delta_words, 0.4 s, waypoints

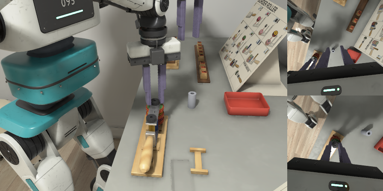R 16 361 603, 0 100 0, 98 0 22, 26. L 132 233 777, 0 100 0, 92 0 40, 42. Base. Camera 1272, -2 50 87, 100 4 0

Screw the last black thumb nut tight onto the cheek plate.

R right 0 cw 17 open 11 L right 0 B500500500
